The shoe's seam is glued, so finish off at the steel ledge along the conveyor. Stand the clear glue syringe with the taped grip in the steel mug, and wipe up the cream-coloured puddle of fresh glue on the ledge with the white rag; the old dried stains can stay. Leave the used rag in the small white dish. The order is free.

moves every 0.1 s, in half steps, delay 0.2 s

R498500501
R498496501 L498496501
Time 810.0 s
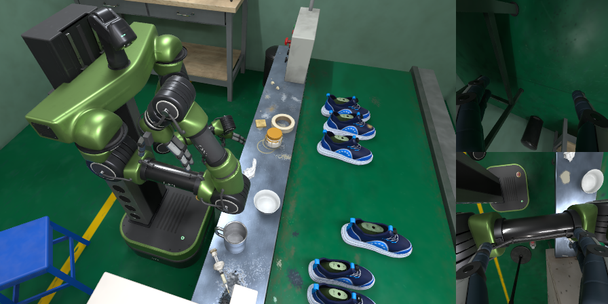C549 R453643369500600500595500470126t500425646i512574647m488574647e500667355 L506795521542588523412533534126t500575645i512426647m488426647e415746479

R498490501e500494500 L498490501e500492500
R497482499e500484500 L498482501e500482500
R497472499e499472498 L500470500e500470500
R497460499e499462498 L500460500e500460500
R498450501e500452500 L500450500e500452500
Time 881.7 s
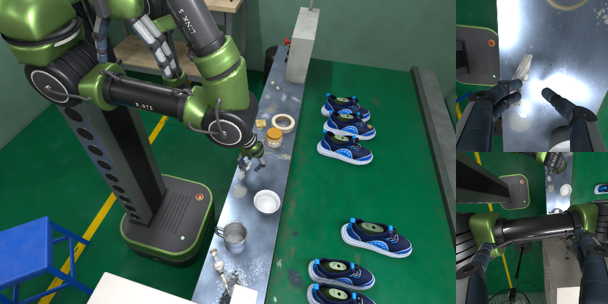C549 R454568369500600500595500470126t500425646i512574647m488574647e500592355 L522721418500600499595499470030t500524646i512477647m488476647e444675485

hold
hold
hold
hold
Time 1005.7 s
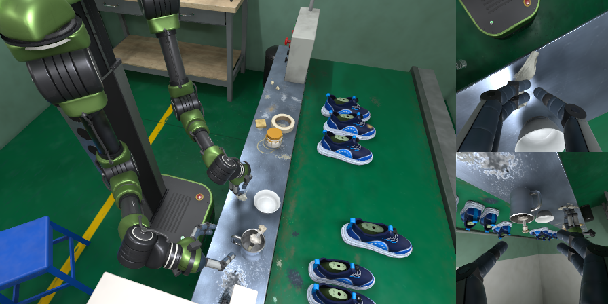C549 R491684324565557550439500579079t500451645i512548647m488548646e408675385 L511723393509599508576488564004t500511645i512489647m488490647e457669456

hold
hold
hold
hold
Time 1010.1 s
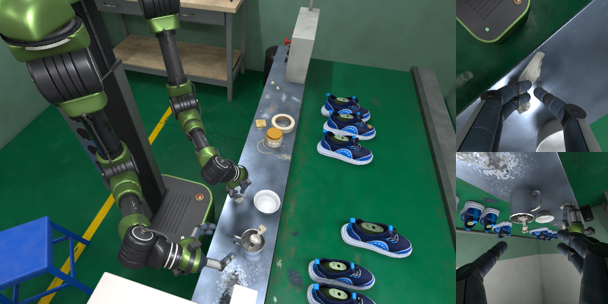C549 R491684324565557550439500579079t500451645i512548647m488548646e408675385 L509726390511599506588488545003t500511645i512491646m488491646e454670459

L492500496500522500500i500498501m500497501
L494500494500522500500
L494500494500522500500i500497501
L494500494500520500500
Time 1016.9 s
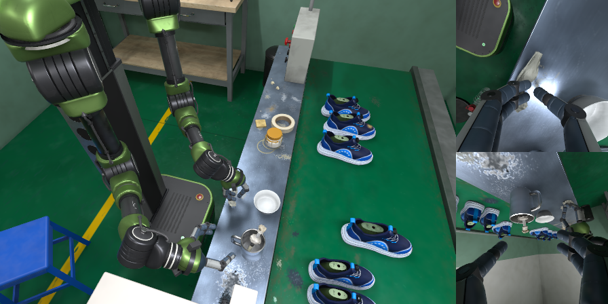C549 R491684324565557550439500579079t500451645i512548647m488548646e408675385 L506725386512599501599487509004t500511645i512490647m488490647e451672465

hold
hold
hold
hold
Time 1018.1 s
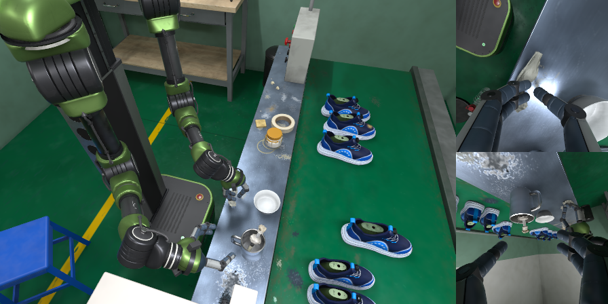C549 R491684324565557550439500579079t500451645i512548647m488548646e408675385 L506725386512599501599487509004t500511645i512490647m488490647e451672465

hold
hold
hold
hold
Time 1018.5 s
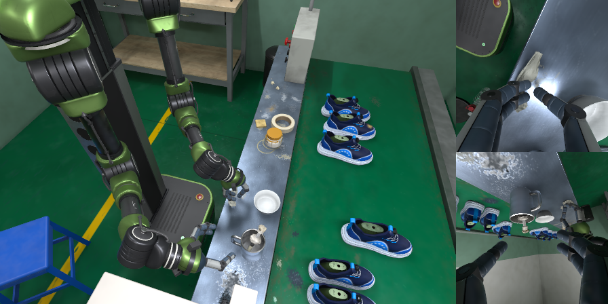C549 R491684324565557550439500579079t500451645i512548647m488548646e408675385 L506725386512599501599487509004t500511645i512490647m488490647e451672465

hold
hold
hold
hold
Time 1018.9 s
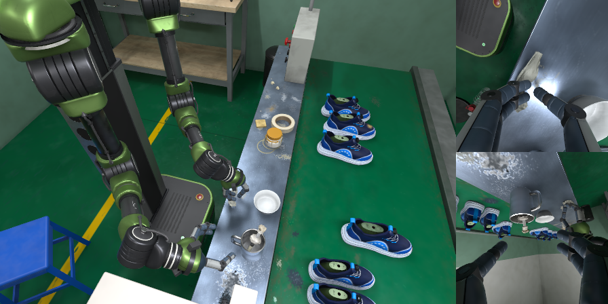C549 R491684324565557550439500579079t500451645i512548647m488548646e408675385 L506725386512599501599487509004t500511645i512490647m488490647e451672465

hold
hold
hold
hold
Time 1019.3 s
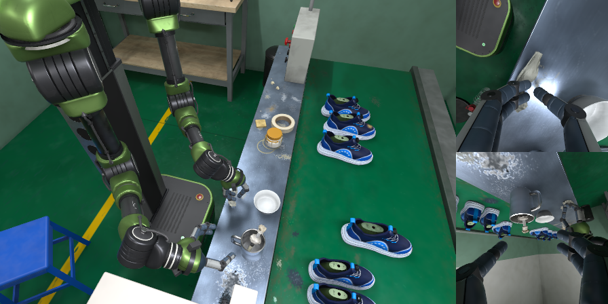C549 R491684324565557550439500579079t500451645i512548647m488548646e408675385 L506725386512599501599487509004t500511645i512490647m488490647e451672465

hold
hold
hold
hold
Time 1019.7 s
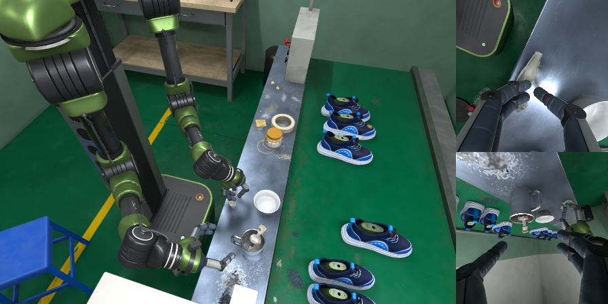C549 R491684324565557550439500579079t500451645i512548647m488548646e408675385 L506725386512599501599487509004t500511645i512490647m488490647e451672465

hold
hold
hold
hold
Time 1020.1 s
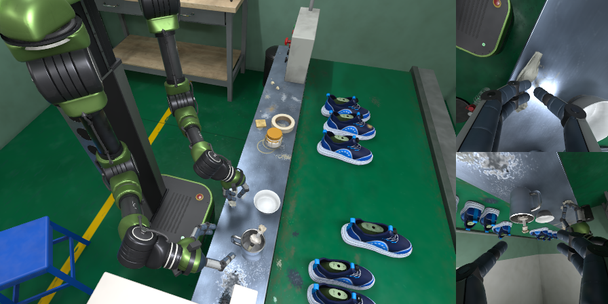C549 R491684324565557550439500579079t500451645i512548647m488548646e408675385 L506725386512599501599488509004t500511645i512490647m488490647e451672465

hold
hold
hold
hold
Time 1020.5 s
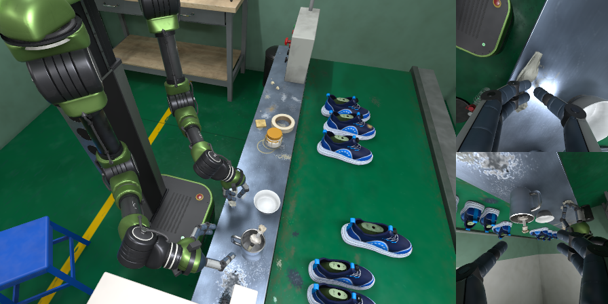C549 R491684324565557550439500579079t500451645i512548647m488548646e408675385 L506725386512599501599487509004t500511645i512490647m488490647e451672465

hold
hold
hold
hold
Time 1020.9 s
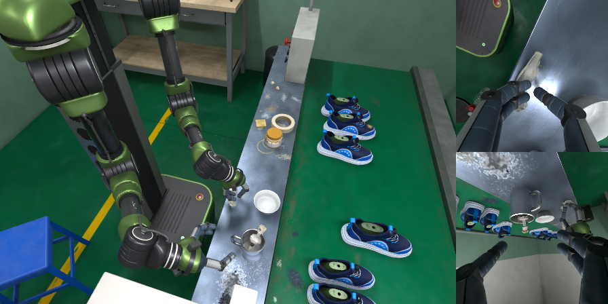C549 R491684324565557550439500579079t500451645i512548647m488548646e408675385 L506725386512599501599487509004t500511645i512490647m488490647e451672465

hold
hold
hold
hold
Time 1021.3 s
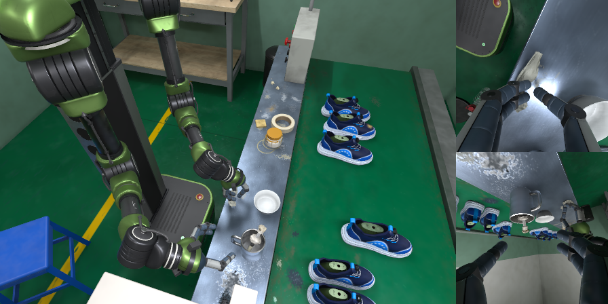C549 R491684324565557550439500579079t500451645i512548647m488548646e408675385 L506725386512599501599487509004t500511645i512490647m488490647e451672465

hold
hold
hold
hold
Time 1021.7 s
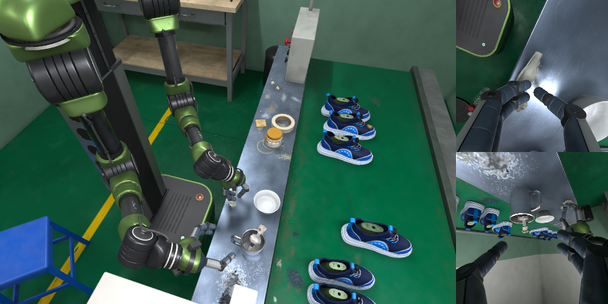C549 R491684324565557550439500579079t500451645i512548647m488548646e408675385 L506725386512599501599487509004t500511645i512490647m488490647e451672465

hold
hold
hold
hold
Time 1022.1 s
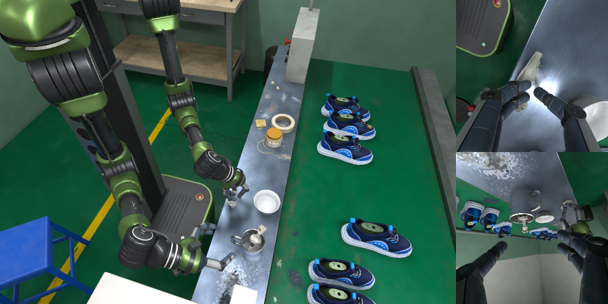C549 R491684324565557550439500579079t500451645i512548647m488548646e408675385 L506725386512599501599488509004t500511645i512490647m488490647e451672465

hold
hold
hold
hold
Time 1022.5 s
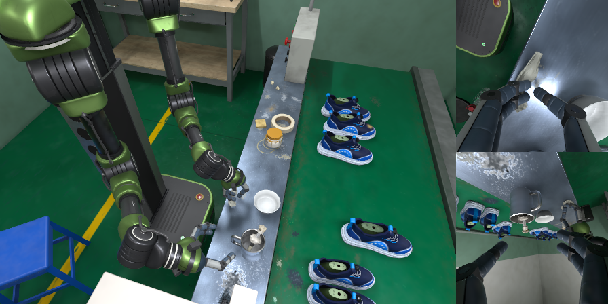C549 R491684324565557550439500579079t500451645i512548647m488548646e408675385 L506725386512599501599488509004t500511645i512490647m488490647e451672465

hold
hold
hold
hold
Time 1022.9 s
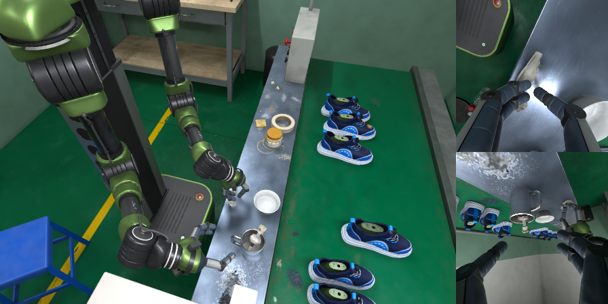C549 R491684324565557550439500579079t500451645i512548647m488548646e408675385 L506725386512599501599487509004t500511645i512490647m488490647e451672465

hold
hold
hold
hold
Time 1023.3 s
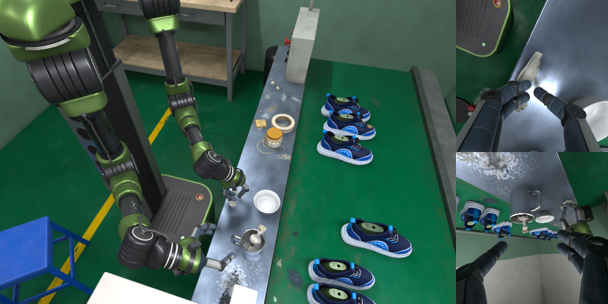C549 R491684324565557550439500579079t500451645i512548647m488548646e408675385 L506725386512599501599488509004t500511645i512490647m488490647e451672465

hold
hold
hold
hold
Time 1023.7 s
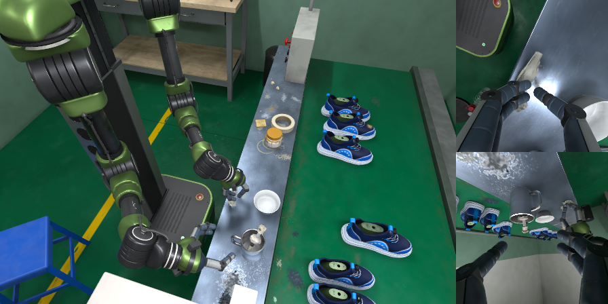C549 R491684324565557550439500579079t500451645i512548647m488548646e408675385 L506725386512599501599487509004t500511645i512490647m488490647e451672465

hold
hold
hold
hold
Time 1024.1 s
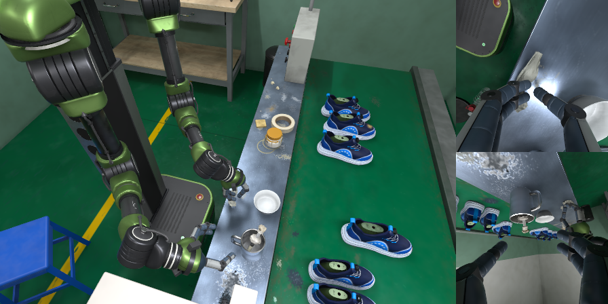C549 R491684324565557550439500579079t500451645i512548647m488548646e408675385 L506725386512599501599487509004t500511645i512490647m488490647e451672465

hold
hold
hold
hold
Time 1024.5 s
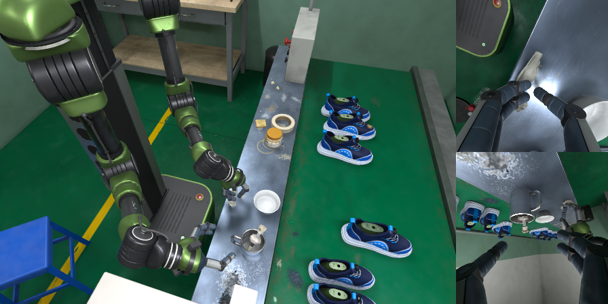C549 R491684324565557550439500579079t500451645i512548647m488548646e408675385 L506725386512599501599487509004t500511645i512490647m488490647e451672465

hold
hold
hold
hold
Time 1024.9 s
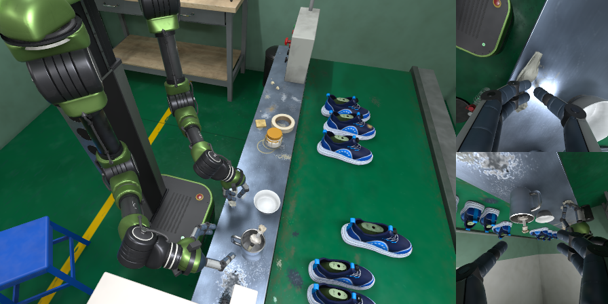C549 R491684324565557550439500579079t500451645i512548647m488548646e408675385 L506725386512599501599487509004t500511645i512490647m488490647e451672465

hold
hold
hold
hold
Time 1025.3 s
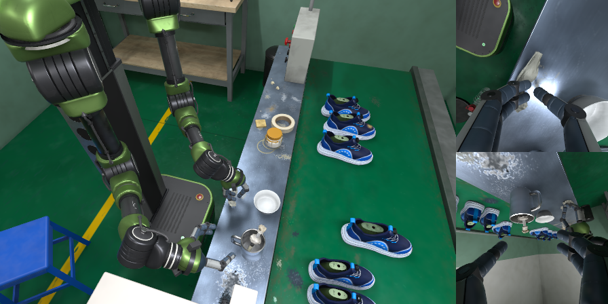C549 R491684324565557550439500579079t500451645i512548647m488548646e408675385 L506725386512599501599487509004t500511645i512490647m488490647e451672465

hold
hold
hold
hold
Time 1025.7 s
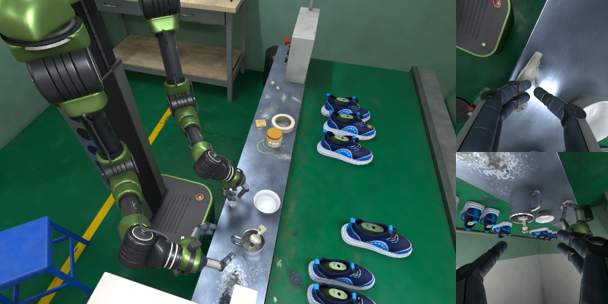C549 R491684324565557550439500579079t500451645i512548647m488548646e408675385 L506725386512599501599487509004t500511645i512490647m488490647e451672465

hold
hold
hold
hold
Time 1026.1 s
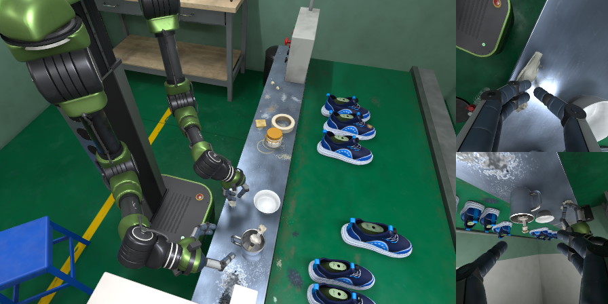C549 R491684324565557550439500579079t500451645i512548647m488548646e408675385 L506725386512599501599487509004t500511645i512490647m488490647e451672465

hold
hold
hold
L498500501
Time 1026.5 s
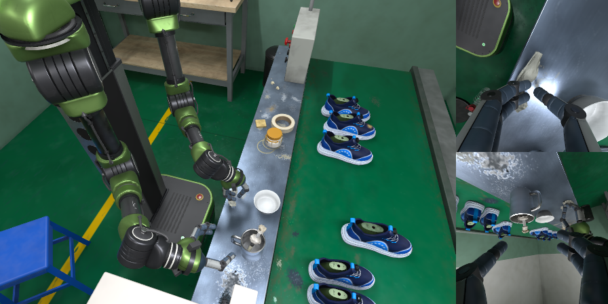C549 R491684324565557550439500579079t500451645i512548647m488548646e408675385 L506725386512599501599487509004t500511645i512490647m488490647e451672465

L498504501
hold
L501504502
L501502502500502500500
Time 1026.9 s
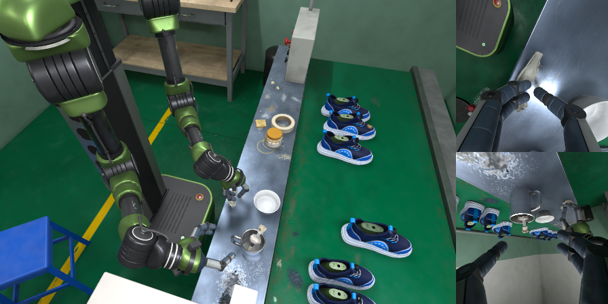C549 R491684324565557550439500579079t500451645i512548647m488548646e408675385 L506726386512599501599488509004t500511645i512490647m488490647e451672465

L504502499500504500500
L503500498500506500500
L505500497500506500500
L505500497500506500500
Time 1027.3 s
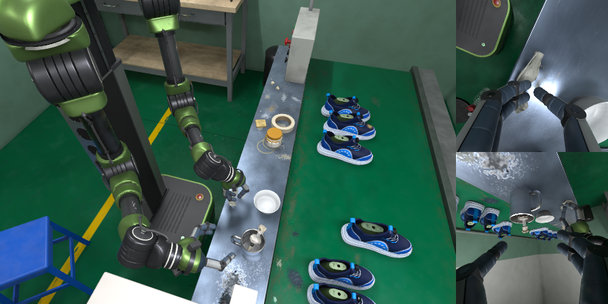C549 R491684324565557550439500579079t500451645i512548647m488548646e408675385 L506726386512599501599488508004t500511645i512490646m488490647e451672465

L507500496500506500500
L507500496500506500500
L508498497500508500500
L506498498i500499500
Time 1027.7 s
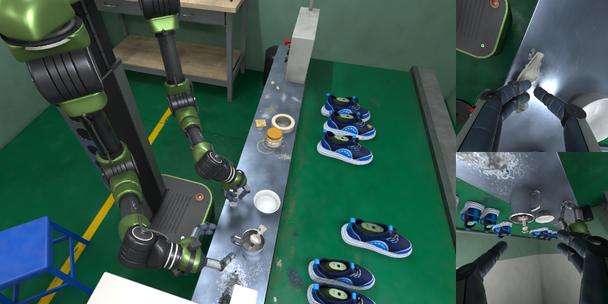C549 R491684324565557550439500579079t500451645i512548647m488548646e408675385 L507726385512599501599488505004t500511645i512490646m488490646e451672465

L506498498499508498500i500499501
L505498497
L507500496499508498500
L508500497500506500500
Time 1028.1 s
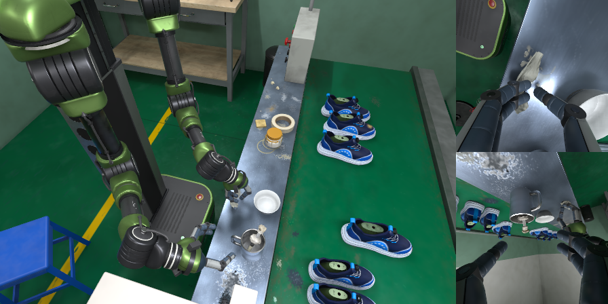C549 R491684323565557550439500579079t500451645i512548647m488548646e408675385 L508726384512599500599488501004t500511645i512490647m488490646e451672465

L508500497500508500500
L506498498
L505498497498508501500
L505498497
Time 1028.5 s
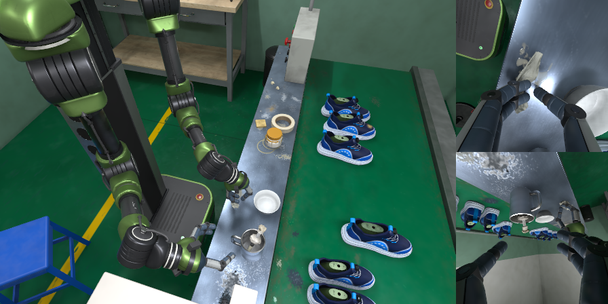C549 R491684323565557550439500579079t500451645i512548647m488548646e408675385 L509726384513599500599487497004t500511645i512490647m488490646e452672464

L507500496498508501500
L507498496
L507498496500508500500i500500499
L506498498
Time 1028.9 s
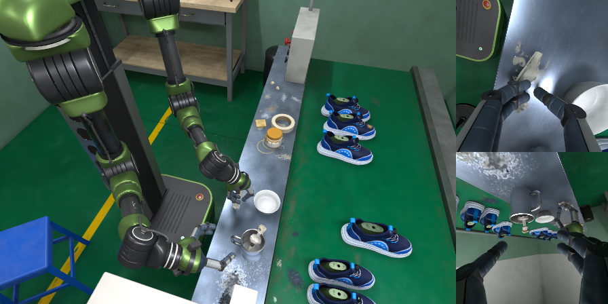C549 R491684324565557550439500579079t500451645i512548647m488548646e408675385 L510726383512599499599488494004t500511645i512490647m488490646e452672464

L506500498
L506500498
L507500496
hold
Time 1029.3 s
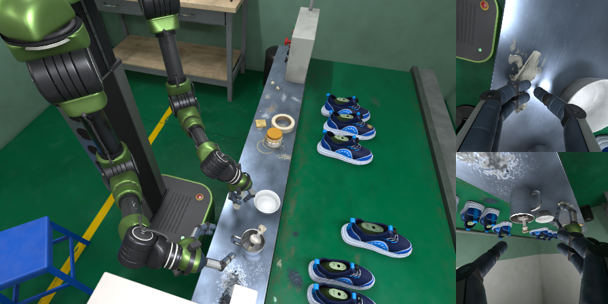C549 R491684323565557550439500579079t500451645i512548647m488548646e408675385 L511726382512599499599488491004t500511645i512490646m488490646e453672464

hold
hold
hold
L499498503
